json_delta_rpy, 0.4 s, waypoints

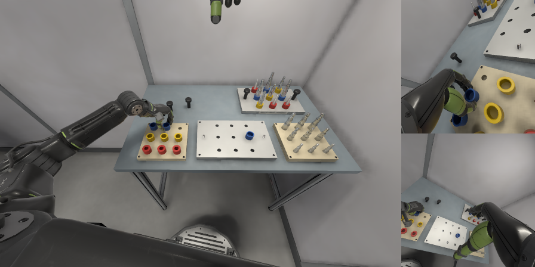R 424 43 495, 0 0 -100, 100 0 0, 96, tips 15 -12 123, 21 106 124, 4 106 125, -13 107 122, -28 104 102. L 530 259 41, 1 0 -100, -93 37 -1, 29, tips 15 -22 125, 24 -67 126, 7 -66 126, -10 -40 66, -21 -39 60. Base. Camera 98 16 550, 62 11 -77, 18 -98 0

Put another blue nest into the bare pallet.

{"right": {"position": {"x": 0.2, "y": 0.1, "z": -0.1}, "thumb": {"thumb_x": -0.1, "thumb_y": 0.0, "thumb_z": 0.0}}, "left": {"position": {"x": 0.8, "y": -2.5, "z": 22.3}, "grip": 0.13, "thumb": {"thumb_x": 0.9, "thumb_y": -15.1, "thumb_z": -3.4}, "index": {"index_x": -0.9, "index_y": 7.9, "index_z": -2.2}, "middle": {"middle_x": -0.5, "middle_y": 5.3, "middle_z": -2.4}, "ring": {"ring_x": 0.0, "ring_y": 0.0, "ring_z": -3.0}, "little": {"little_x": 0.5, "little_y": 0.0, "little_z": -3.1}}}
